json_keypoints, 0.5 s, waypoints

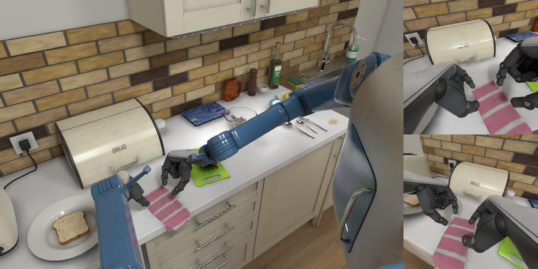R 642 -305 984, 33 31 -89, 76 -64 6, 23, tips 22 35 176, 22 98 178, 9 62 105, -14 57 94, -30 56 85. L 738 -253 959, -31 -33 -89, -74 67 1, 22, tips 21 -36 177, 31 -97 178, 1 -62 105, -16 -57 94, -31 -56 85. Camera 370 439 1765, 16 -80 -58, -98 -19 -2
{"right": {"points": [602.3, -341.8, 1090.4, 625.9, -290.8, 982.2, 658.6, -318.3, 984.9], "thumb": [21.6, 35.5, 176.2], "index": [21.6, 97.6, 178.2], "middle": [9.0, 61.5, 105.2], "ring": [-14.1, 57.0, 94.0], "little": [-30.2, 55.7, 84.7]}, "left": {"points": [775.0, -214.1, 1066.7, 722.5, -239.0, 959.6, 753.6, -267.4, 959.3], "thumb": [20.7, -36.1, 176.7], "index": [31.5, -97.3, 178.0], "middle": [1.0, -61.7, 105.3], "ring": [-15.7, -57.0, 93.9], "little": [-30.8, -55.6, 85.2]}}

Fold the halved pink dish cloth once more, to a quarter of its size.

{"right": {"points": [622.5, -374.3, 1062.0, 642.9, -314.9, 957.5, 676.0, -341.8, 957.4], "thumb": [21.7, 35.3, 176.7], "index": [21.4, 97.0, 178.2], "middle": [8.9, 62.0, 104.8], "ring": [-14.1, 57.0, 94.1], "little": [-30.2, 55.8, 84.3]}, "left": {"points": [772.8, -211.3, 1057.0, 717.5, -239.4, 952.2, 748.5, -267.2, 951.6], "thumb": [20.9, -36.0, 176.7], "index": [31.0, -97.2, 178.0], "middle": [0.4, -62.1, 105.4], "ring": [-16.1, -57.1, 93.9], "little": [-30.1, -55.6, 85.0]}}
